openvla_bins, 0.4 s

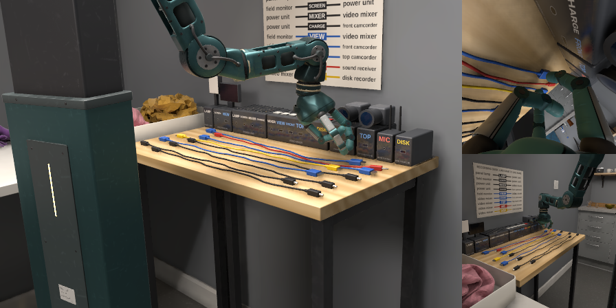R 264 -11 1239, 53 84 -7, 68 -48 -55, 35, tips 0 29 107, 20 12 152, -21 12 153. Base. Camera 355, -5 -97 -26

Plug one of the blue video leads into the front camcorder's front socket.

137 135 128 127 117 124 60 128 128 128 128 128 128 128 128 128 128 128 128
